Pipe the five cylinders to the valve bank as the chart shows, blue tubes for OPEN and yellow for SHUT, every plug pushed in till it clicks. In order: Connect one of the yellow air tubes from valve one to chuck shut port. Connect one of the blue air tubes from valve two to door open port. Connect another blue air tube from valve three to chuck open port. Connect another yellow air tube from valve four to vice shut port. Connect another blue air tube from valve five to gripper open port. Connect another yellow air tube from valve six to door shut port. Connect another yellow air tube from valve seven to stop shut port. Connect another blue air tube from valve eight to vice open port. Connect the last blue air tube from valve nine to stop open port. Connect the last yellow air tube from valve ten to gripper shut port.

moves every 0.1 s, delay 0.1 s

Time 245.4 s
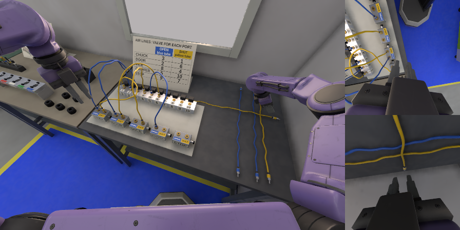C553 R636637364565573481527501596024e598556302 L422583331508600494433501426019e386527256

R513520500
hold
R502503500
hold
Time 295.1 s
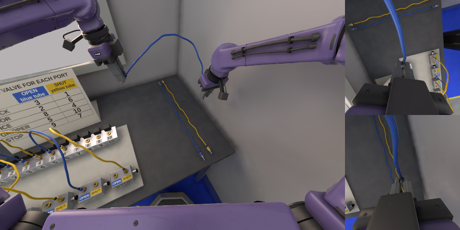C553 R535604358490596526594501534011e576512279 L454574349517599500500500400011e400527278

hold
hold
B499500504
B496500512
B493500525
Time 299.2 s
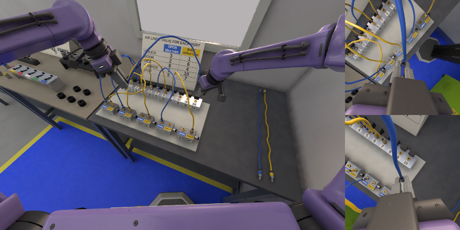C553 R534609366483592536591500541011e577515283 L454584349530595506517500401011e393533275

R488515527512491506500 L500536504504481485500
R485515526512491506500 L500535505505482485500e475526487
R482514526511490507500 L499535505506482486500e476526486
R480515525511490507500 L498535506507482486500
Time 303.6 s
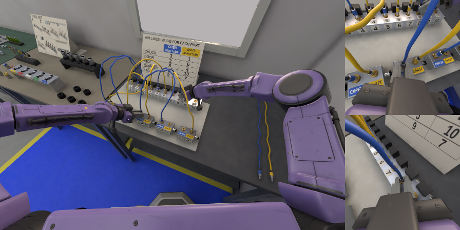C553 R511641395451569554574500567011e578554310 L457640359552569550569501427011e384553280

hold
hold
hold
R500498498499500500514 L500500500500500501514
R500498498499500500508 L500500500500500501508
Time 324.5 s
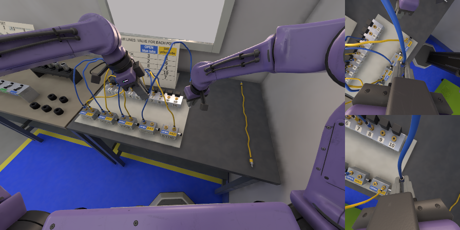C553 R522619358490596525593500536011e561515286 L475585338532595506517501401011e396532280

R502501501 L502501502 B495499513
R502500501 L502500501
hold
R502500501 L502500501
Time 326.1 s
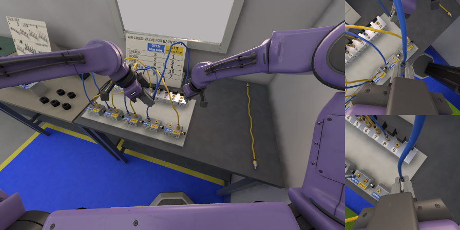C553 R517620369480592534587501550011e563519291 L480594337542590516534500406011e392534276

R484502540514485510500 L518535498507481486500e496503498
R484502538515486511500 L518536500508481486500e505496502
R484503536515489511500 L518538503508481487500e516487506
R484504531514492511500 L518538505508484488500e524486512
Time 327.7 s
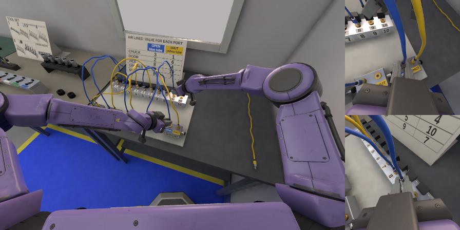C553 R501634396451570552573501568011e569550310 L496634341553571548567500426011e398553292

hold
hold
R501504500 L501504500
R501508499 L502507500
R502512499 L502511500
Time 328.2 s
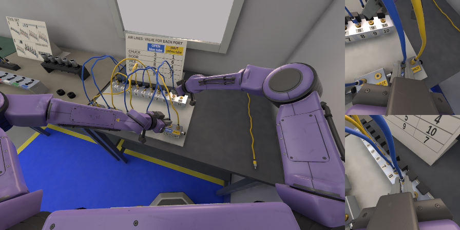C553 R501634396451570552573501568011e569550310 L496634341552571548567500426011e398553292

R501513499 L501512500
R500512500 L500510500
R500509500 L500508500
hold
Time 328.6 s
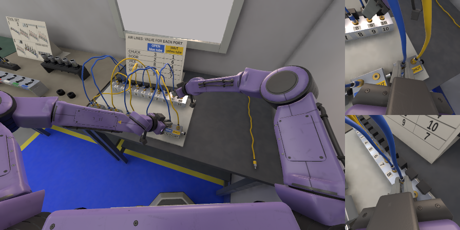C553 R501638396451570552573501568011e569553311 L496637341552571548567500426011e398556294

hold
hold
R500508499 L500506500
R500512499 L500510500
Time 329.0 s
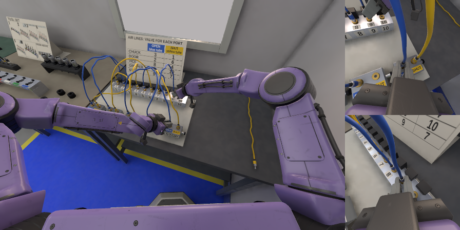C553 R501639396451570552573500568011e569553311 L496638342553570548567500426011e398557294

R500515499 L500514500
R500515499499499500500 L500514499
R500515499 L500514500
hold
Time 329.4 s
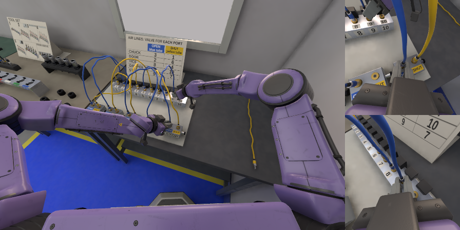C553 R501641397451569553573500568011e569555313 L496640342553569549567501426011e397560295

hold
L500509500
R500508499 L500507500
R500506499 L500505501
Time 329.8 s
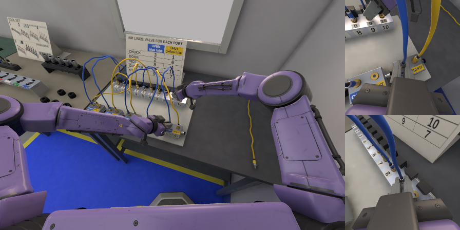C553 R501641397450568553573500568011e570556313 L496640343553569549567501426011e397561295

R500503500 L500502501
R500501500 L500500501
hold
hold
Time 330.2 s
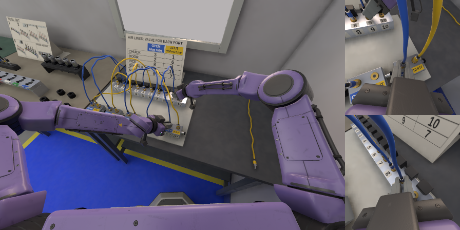C553 R501641396450569552573500569011e570556312 L496640342553570548567500426011e397560294

hold
hold
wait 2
R500501499500500500514 L500500500500500500514
R500501499500500500508 L500500500500500500508
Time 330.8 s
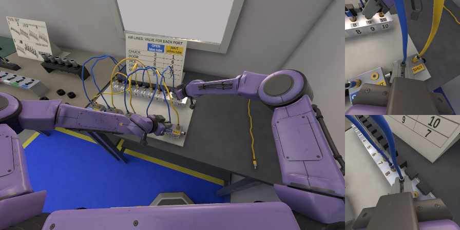C553 R501641396450570552573501569011e570555312 L496640342553571548567500426011e398559294

hold
L501500501
R502498500 L500499500
R505493497 L498497499
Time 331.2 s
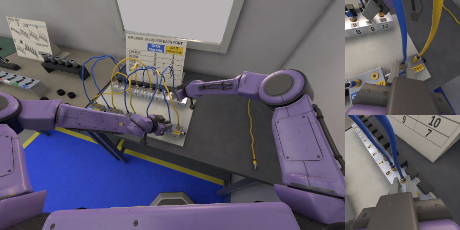C553 R501641396450570552572501569019e570555312 L496640342553570548567500426019e398559294

R510485491499500499500 L495492496
R514476483 L492486492
R517471475498500498505 L489480488500500500505
R519471469496500496500 L487477487
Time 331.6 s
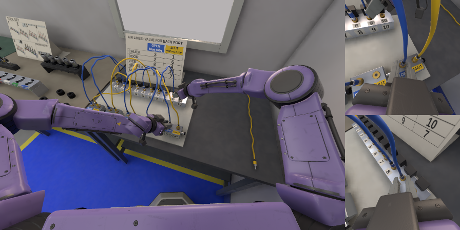C553 R504638393451570551573501569019e572550309 L495638340553571548567500426019e396557292

R519475464493500493500 L486474488499499501500
R518480459490500491500 L486473489498499502500
R517485454487499488500 L486470490497499503500
R517489449485499486500 L486468490496499504500e503454476
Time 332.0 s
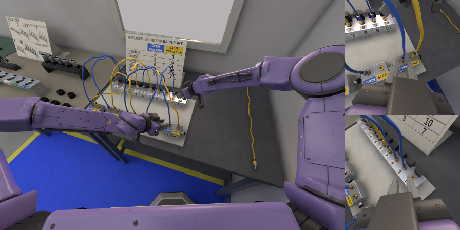C553 R510629383455576547573500569024e574536303 L490630337552571547568500426024e392550287

R517492445483499484500 L486465491496499505500e508449473
R517494443482499483500 L486464491495499506500e511448470
R516495443482499483500 L486462494494499507500e509456469
R516496443481499483500 L486460495493498508500e504467471
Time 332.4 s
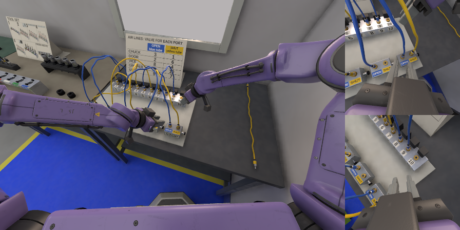C553 R516626366468589533572500569024e572524295 L486619334548575545568500427024e393535279

R517496443481499483500 L486458496492498509500e498480475
R517494442481499482500 L486457495492498509500
R517493442482499482500e489484482 L486457494491499509500
R517493441482499482500 L486458494491499509500
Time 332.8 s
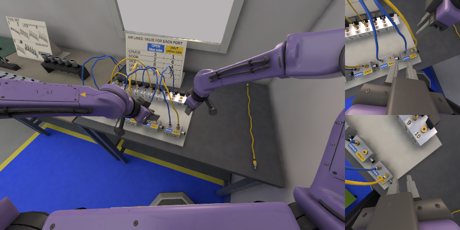C553 R521624348485598514572501570024e568517288 L481606332540583540570501429024e393527270

R518493441482499482500 L486458494491499508500
R518493441481499482500 L487458494491499508500
R518492442481499482500 L487458495491498508500
R517491443481499482500 L487458495491498509500
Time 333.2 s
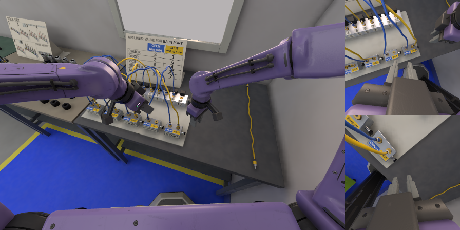C553 R527622329505600495571500570024e564512282 L476593330532589532571500430024e392524265

R516492447483499483500 L489462495493498508500
R513493456486500486500 L491471496494499506500e506492496
R509496468490500490500 L494481497
R505498482
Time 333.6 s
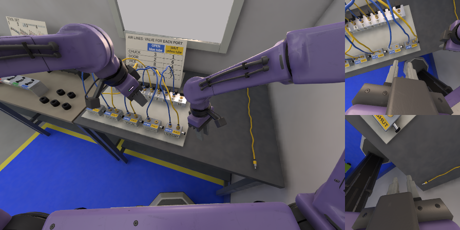C553 R532619312523595478570500571024e560510278 L472580328523594525573500431024e395520261

L499497501499500501500
R501500498498500499500 L500499501
hold
hold
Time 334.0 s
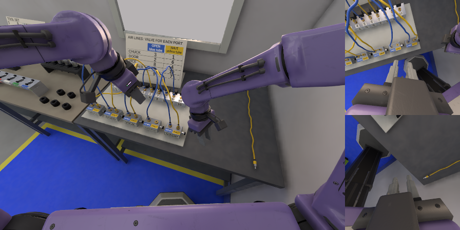C553 R534619307527592473571500571024e558509277 L472578328522595523573500431024e396520262

hold
B501500495
B504500485
B508500473
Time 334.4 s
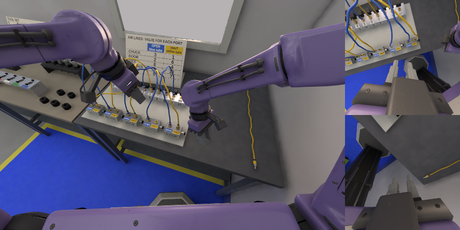C553 R534619308528592472571500571024e558510278 L472578328522595523573500431024e396520262

B511500462
B514499451
R502500501 L502501501 B517499441
B520499434
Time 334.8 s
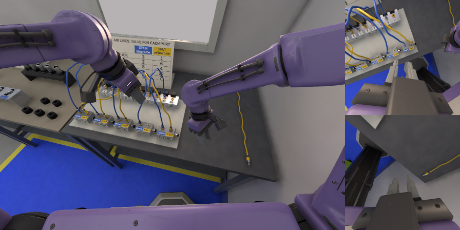C553 R534619308528592472571500571024e558510278 L472578328522595523573500431024e396520262

B521499428
R501500500 L501500501 B522498422
B523498417
B524498417
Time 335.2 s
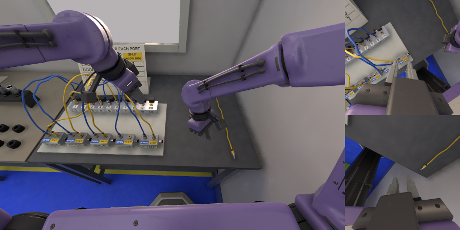C553 R534618307528592472571500571024e559510277 L472578328522595523573500431024e396520262

B524498418
B524498419
B523498423
B521499429
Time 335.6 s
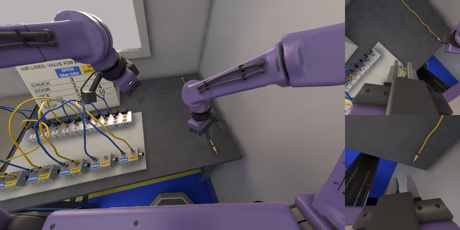C553 R534619307528592472571500571024e560510277 L472578328522595523572500431024e397520266

B519499436
B516499443
B513499451
B510499463
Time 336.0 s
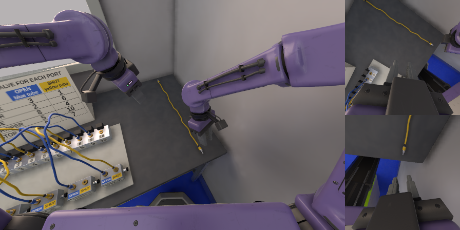C553 R534619307527592472571500571024e558510277 L472578328522595523573500431024e396520261

R499500499 B508499475
B504500487
R498500500 L498500499
hold
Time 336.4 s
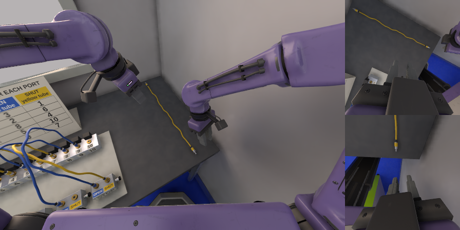C553 R534619307527592472571500571024e558510277 L472578328522595523573500431024e396520262

hold
hold
hold
hold
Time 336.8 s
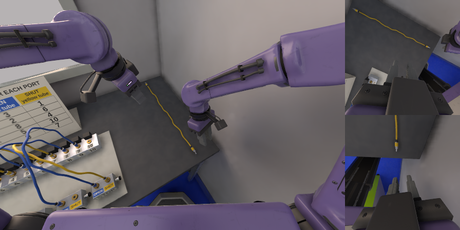C553 R534619308528592472571500571024e558510278 L472578328522595523573500431024e396520262

hold
hold
R496503503498502498500 L500502502499503501500
R492508507495504496500 L501505506498506503500
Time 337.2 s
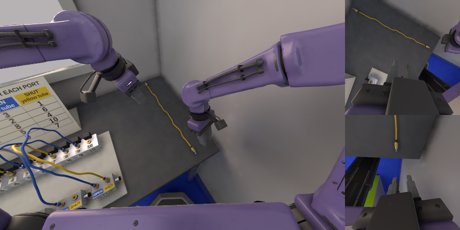C553 R534619308528592472571500571024e558510278 L472578328522595523573500431024e396520262

R486515514491507492500 L502510511496512505500
R481520520488509489500 L502514516494516507500
R477523523486511488500 L502517519493519508500
R475524524485511488500e469555545 L501518520493520510500
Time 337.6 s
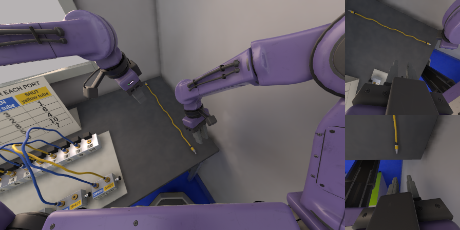C553 R530622311532587463575500566024e551516286 L472581331520596518565501424024e398521267

R478527521486510489500e479559544 L501518520494520510500
R482531518488509491500e489561541 L502517519495520510500
R488538513491507494500e495557534 L502517519495520510500
R492543509494505496500e496552526 L502517518496519511500
